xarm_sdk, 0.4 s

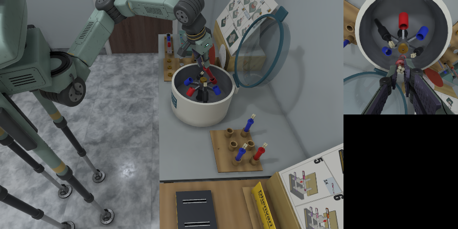R 748 -67 263, 40 9 -91, -22 98 0, 12. Base. Camera 373 -624 732, 25 59 -77, 92 -38 1
arm.set_servo_cartesian([748.0, -67.1, 263.2, -179.8, 23.9, -167.1])
arm.set_gripper_position(88)
base.move(0.0, 0.0, 0.0)

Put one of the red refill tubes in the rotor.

arm.set_servo_cartesian([748.1, -62.4, 256.8, -180.0, 24.3, -167.9])
arm.set_gripper_position(53)
